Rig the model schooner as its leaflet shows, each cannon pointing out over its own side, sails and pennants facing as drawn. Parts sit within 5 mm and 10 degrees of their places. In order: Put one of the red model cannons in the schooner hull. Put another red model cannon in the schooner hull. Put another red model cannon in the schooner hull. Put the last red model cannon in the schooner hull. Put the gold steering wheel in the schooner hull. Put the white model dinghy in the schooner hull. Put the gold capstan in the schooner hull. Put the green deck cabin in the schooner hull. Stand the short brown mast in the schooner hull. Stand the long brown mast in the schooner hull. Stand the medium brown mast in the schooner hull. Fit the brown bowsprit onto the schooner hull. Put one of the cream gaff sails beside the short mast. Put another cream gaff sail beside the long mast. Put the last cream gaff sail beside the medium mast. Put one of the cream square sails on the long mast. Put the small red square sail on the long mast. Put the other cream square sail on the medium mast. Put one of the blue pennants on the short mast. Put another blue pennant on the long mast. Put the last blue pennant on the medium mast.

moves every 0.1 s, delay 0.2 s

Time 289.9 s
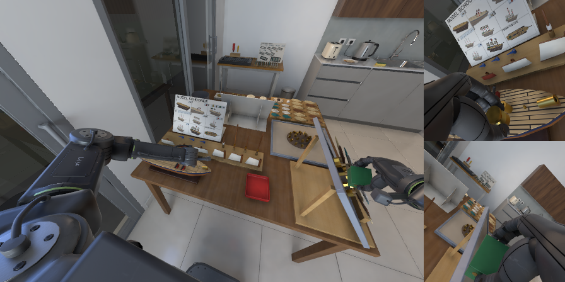C544 R601585302512594532534466588045t513511604i520569606m505569606r492536547l482536542e625550200 L475650364500600501526500403014t513476604i520449605m505450605r491464547l482465543e417572317

L502530509
L500521504
Rt500517497m500492498
hold
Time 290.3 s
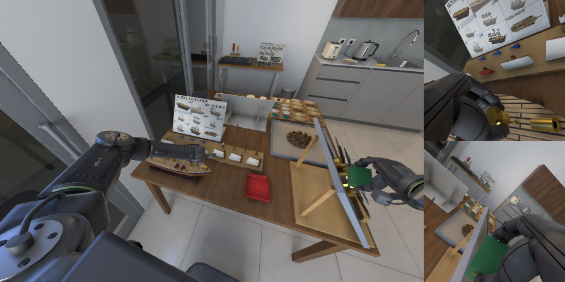C544 R601585302512594532534466588045t513511604i520569606m505569606r492536547l482536542e625550200 L478660371501600499537499407014t513476604i520449605m505450605r491464547l482465543e427578320

L498501499t500490497i499505498m499507496
hold
R499499499 L499500499
L500500499501500500500t500489497m500506497
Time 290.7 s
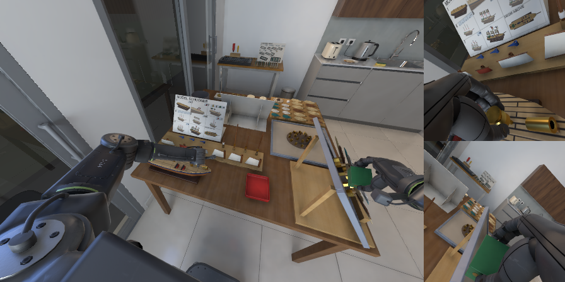C544 R601585302512594532534466588045t512511604i520569605m505569605r492536547l482536542e625550200 L478663372500600500537500407014t513476604i520449605m505450605r491464547l482465543e428580320

L500501499
L500502499502500499500
L500502499
L500502499503500499500
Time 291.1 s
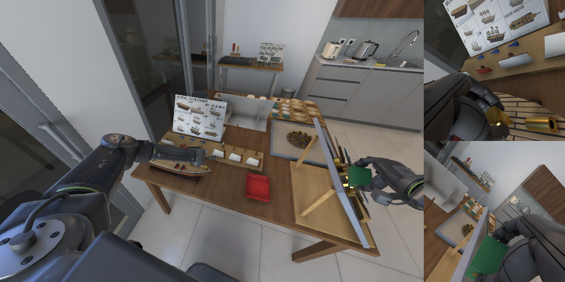C544 R601585302512594532534466588045t512511604i520569605m505569605r492536547l482536542e625550200 L478663372500600500537500407014t512477604i520449605m505451604r491464547l482465543e428580320

L500502499
L500502499502500499500
L500502499502500499500
L499502499503500499500
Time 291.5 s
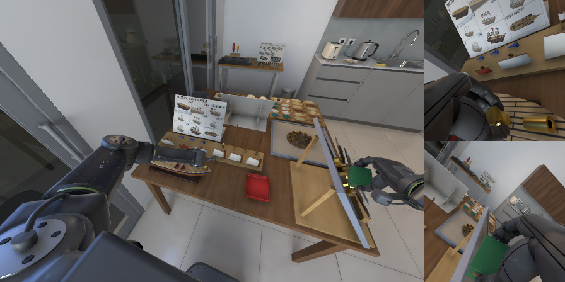C544 R601585302512594532534466588045t512511604i520569605m505569605r492536547l482536542e625550200 L478664372501600503537502407015t512477604i520449605m505451604r491464547l482465543e428581319

L499502499503500499500
L499502499
L499502499502500498500
L500503499
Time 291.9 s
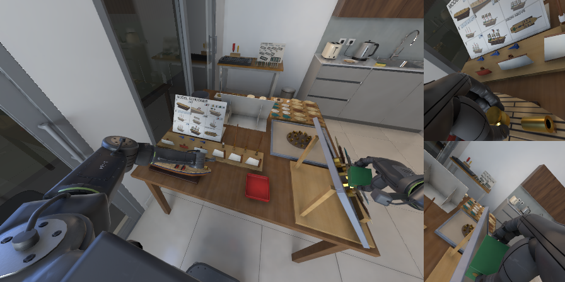C544 R601585302512594532534466588045t512511604i520569605m505569605r492536547l482536542e625550200 L478665372502600505537504407015t512477604i520449605m505451604r491464547l482465543e428582319

L500505499
L500506499
L499506499
L499506499t500488497
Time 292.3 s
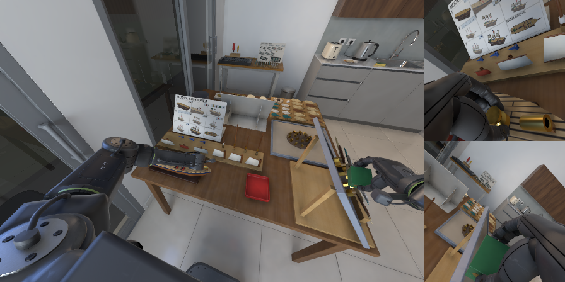C544 R601585302512594532534466588045t512511604i520569605m505569605r492536547l482536542e625550200 L478666372504600507537505407015t512477604i520449605m505451604r491464547l482465543e428583319

L499499499t501487496i499506498m500508497
L500497499t501486496i498508498m500509496
hold
hold
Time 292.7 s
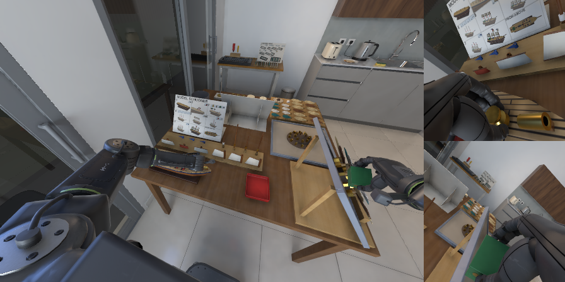C544 R601585302512594532534466588045t512511604i520569605m505569605r492536547l482536542e625550200 L478668372504600507537505407014t512476604i520448605m505450604r491464547l482465543e428584318

hold
hold
hold
L500500498
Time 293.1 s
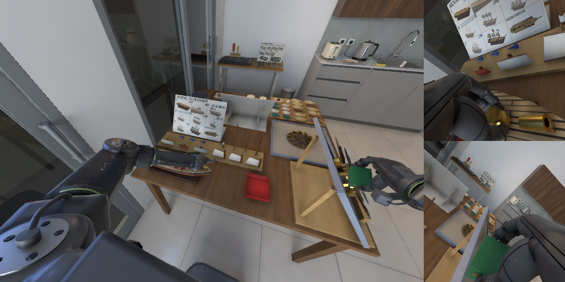C544 R601585302512594532534466588045t512511604i520569605m505569605r492536547l482536542e625550200 L478667372504600508537506407014t512476604i519449605m505450605r491464547l482465543e428583318

L500501498
L500502498
L500503498
hold
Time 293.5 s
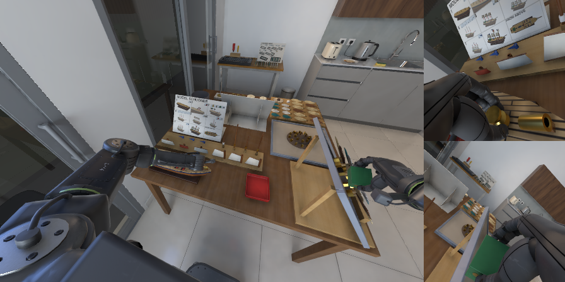C544 R601585302512594532534466588045t512511604i520569605m505569605r492536547l482536542e625550200 L478667372504600508537506407014t512476604i519449605m505450605r491464547l482465543e428583318

hold
hold
L500499499
hold
hold
